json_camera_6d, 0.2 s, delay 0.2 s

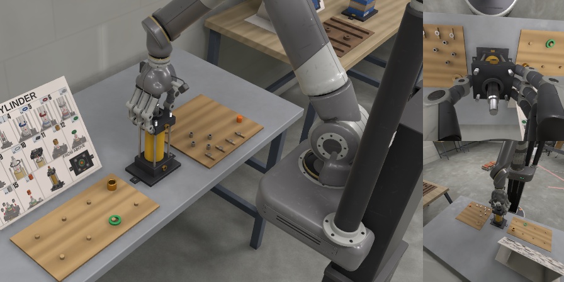R -162 -72 1540, -12 79 60, -62 42 -66, 77, tips 0 -53 176, 30 48 178, 0 48 178, -30 48 178. Base. Camera 1101, 10 -78 -62
{"arm": {"position": [-0.162, -0.072, 1.540], "rotation": [0.775, 0.452, -0.442, -0.622, 0.417, -0.663], "gripper": 0.077, "thumb": [0.000, -0.053, 0.176], "index": [0.030, 0.048, 0.178], "middle": [0.000, 0.048, 0.178], "ring": [-0.030, 0.048, 0.178]}, "base": [0.000, 0.000, 0.000]}

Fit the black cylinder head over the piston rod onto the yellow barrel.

{"arm": {"position": [-0.162, -0.071, 1.539], "rotation": [0.775, 0.454, -0.441, -0.622, 0.417, -0.663], "gripper": 0.081, "thumb": [0.000, -0.055, 0.176], "index": [0.030, 0.050, 0.178], "middle": [0.000, 0.050, 0.178], "ring": [-0.030, 0.050, 0.178]}, "base": [0.000, 0.000, 0.000]}
